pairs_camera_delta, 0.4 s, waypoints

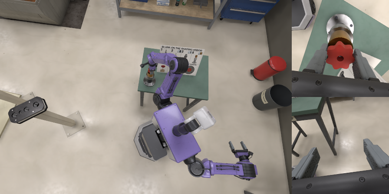R 790 404 1301, -1 -71 71, 100 1 3, 94. L 46 -241 1343, -4 30 95, -15 -94 29, 53. Base. Camera 1448, 3 -30 -95

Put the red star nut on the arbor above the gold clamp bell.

R: position x=+0 y=+0 z=+0 | L: position x=+0 y=+0 z=+0 rotation rx=+0.7 ry=-3.6 rz=-9.9 grip=+15 | base forward=+0 left=+0 turn_left=+0.0
